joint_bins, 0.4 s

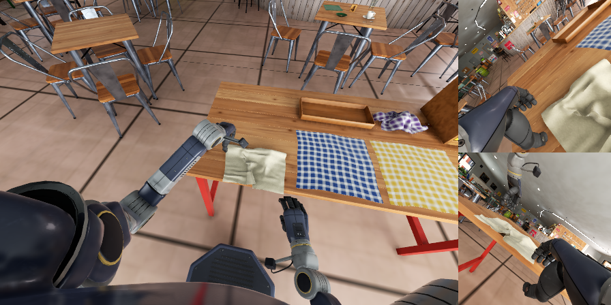R joints -30 -45 3 105 44 22 -35, 337 -142 13, 63 13 -76, 75 16 65, 50, tips 15 14 124, 21 79 125, 4 79 125, -13 80 121, -27 81 109. L joints 34 31 -62 98 10 -71 27, 547 107 99, 12 -2 -99, -98 14 -12, 60, tips 15 -10 124, 21 -84 125, 4 -85 125, -12 -86 122, -27 -87 109. Torso joints 589. Base. Head 12 54. Camera 103 15 661, 57 12 -81, 20 -98 0

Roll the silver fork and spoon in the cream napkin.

128 128 128 128 128 128 128 134 128 128 128 128 128 128 128 128 128 128 128 128 128 128 128 138 123 128 134 128 130 120 157 128 129 128 128 129 128 128 128 128 128 128 128 128 129 128 128 128 128 128 128 128
